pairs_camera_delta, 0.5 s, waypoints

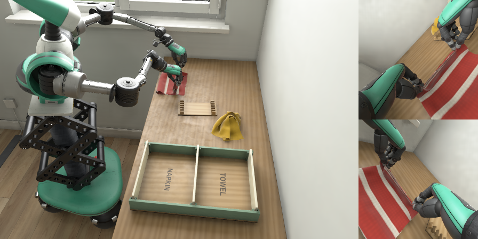R -18 -203 1606, 14 71 69, 94 -32 13, 0, tips 18 44 124, 24 53 126, 8 51 126, -13 47 122, -28 49 109. L 5 -314 1735, 13 79 60, -90 -17 41, 0, tips 13 -42 124, 22 -49 125, 6 -53 127, -13 -47 121, -28 -49 109. Base. Camera 975, 0 -75 -66

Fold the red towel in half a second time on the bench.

R: position x=-5 y=-3 z=-3 rotation rx=+0.0 ry=+0.1 rz=-0.2 thumb thumb_x=+2 thumb_y=+38 thumb_z=-24 index index_x=-5 index_y=-27 index_z=-14 middle middle_x=-2 middle_y=-12 middle_z=-7 ring ring_x=+0 ring_y=+0 ring_z=+0 little little_x=+1 little_y=+1 little_z=+1 | L: position x=-5 y=-4 z=-3 rotation rx=+0.1 ry=+0.7 rz=-0.1 thumb thumb_x=+8 thumb_y=-41 thumb_z=-24 index index_x=-4 index_y=+24 index_z=-13 middle middle_x=-1 middle_y=+16 middle_z=-9 little little_x=+0 little_y=-1 little_z=+0 | base forward=+0 left=+0 turn_left=+0.0
